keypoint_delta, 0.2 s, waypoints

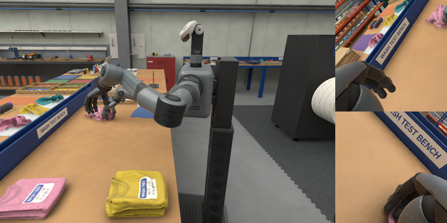R -433 589 1443, -1 100 0, -95 -1 -32, 25, tips 17 26 124, 25 68 125, 6 67 124, -13 40 67. L -321 344 927, 0 100 0, 88 0 -48, 62, tips 17 -7 123, 27 -86 125, 6 -87 125, -16 -86 121. Base. Camera 606, 0 35 94, 100 -1 0

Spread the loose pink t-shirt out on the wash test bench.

R500502500504499502495499499t500500500i500500500m500501500r500500500 L500500500503500498496500503t500500500i500501500m500500500r500500500 B500500500
